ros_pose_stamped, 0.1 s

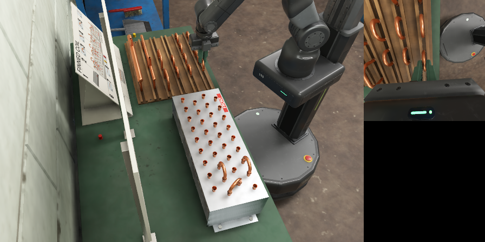R 369 -241 71, 0 0 -100, -94 35 0, 9. Base. Camera 1034 532 926, -37 -50 -78, -81 58 1
pose: {position: {x: 0.3693, y: -0.2405, z: 0.0713}, orientation: {x: 0.568, y: -0.823, z: -0.001, w: 0.001}}
gripper: {position: 0.0086}
base: {forward: 0.0000, left: 0.0000, turn_left: 0.000}

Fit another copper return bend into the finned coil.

pose: {position: {x: 0.3893, y: -0.2117, z: 0.1029}, orientation: {x: 0.568, y: -0.823, z: -0.006, w: 0.005}}
gripper: {position: 0.0000}
base: {forward: 0.0001, left: 0.0000, turn_left: 0.000}
